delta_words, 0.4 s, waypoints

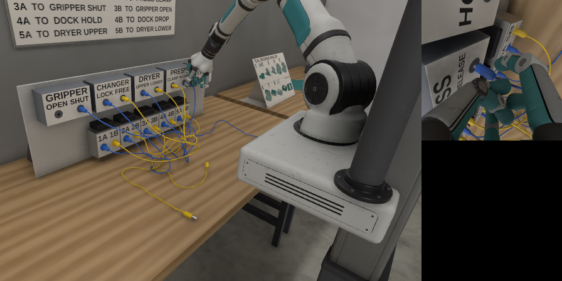R -60 362 1265, -43 88 21, 19 32 -93, 35, tips 0 29 99, 19 -7 146, 16 22 108, -12 17 146, 15 4 119. Base. Camera 593, 4 45 89, 100 -9 0

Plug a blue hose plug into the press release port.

R right 9 down 2 near 7 tipaway 1 tipleft 2 close 1t500499502i500500500m500500500r499500500l502501498 B500500500
